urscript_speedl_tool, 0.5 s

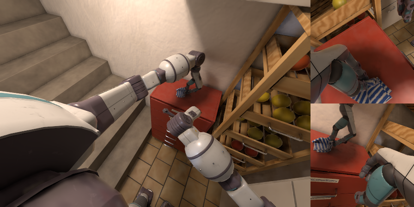R 211 629 379, 13 96 25, 79 -25 56, 40, tips 21 28 153, 30 88 155, 6 88 154. L 250 640 627, -38 92 12, -80 -39 45, 0, tips 21 -46 153, 32 -61 155, 5 -59 154. Camera 812, 0 78 62, 100 0 0

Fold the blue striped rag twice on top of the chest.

speedl(in_tool([0.000, 0.000, 0.000, 0.00, 0.00, 0.00]), a=5) # right
rq_move(169) # right
set_thumb([0.000, 0.000, 0.000]) # right
set_index([0.000, 0.000, 0.000]) # right
set_middle([0.000, 0.000, 0.000]) # right
speedl(in_tool([-0.010, -0.060, 0.003, -0.04, 0.01, 0.00]), a=5) # left
rq_move(255) # left
set_thumb([0.000, 0.000, 0.000]) # left
set_index([0.000, 0.000, 0.000]) # left
set_middle([0.000, 0.000, 0.000]) # left
